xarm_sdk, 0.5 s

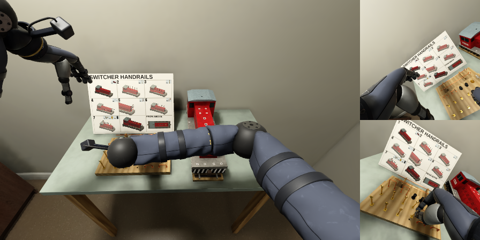R 483 164 898, 9 16 -98, 99 -11 7, 0, tips 15 42 125, 17 54 126, 6 43 69, -10 41 61, -22 40 55. L 539 288 1153, 0 0 -100, -100 0 0, 96, tips 15 12 123, 21 -106 124, 4 -106 125, -13 -107 122, -28 -104 102. Base. Camera 135 -2 1375, 76 -2 -65, -2 -100 0
right.set_servo_cartesian([483.0, 163.5, 897.6, 176.0, -9.9, 84.5])
right.set_gripper_position(0)
right.move_thumb(15.0, 41.7, 124.7)
right.move_index(16.6, 54.0, 126.0)
right.move_middle(6.1, 43.2, 68.7)
right.move_ring(-10.1, 40.9, 61.1)
right.move_little(-21.5, 39.9, 55.2)
left.set_servo_cartesian([539.2, 287.8, 1152.8, 180.0, 0.0, -90.0])
left.set_gripper_position(850)
left.move_thumb(15.0, 12.0, 123.1)
left.move_index(21.1, -105.7, 124.2)
left.move_middle(4.0, -106.2, 125.3)
left.move_ring(-12.6, -106.9, 121.5)
left.move_little(-28.2, -104.4, 102.2)
base.move(0.0, 0.0, 0.0)

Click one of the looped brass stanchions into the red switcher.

right.set_servo_cartesian([483.1, 156.9, 906.1, 176.1, -9.8, 84.4])
right.move_thumb(15.8, 46.5, 123.3)
right.move_index(17.3, 49.8, 124.4)
right.move_middle(6.1, 43.2, 68.6)
right.move_ring(-10.2, 40.4, 61.4)
right.move_little(-21.3, 39.9, 55.2)
left.set_servo_cartesian([539.2, 287.7, 1152.8, 180.0, 0.0, -90.0])
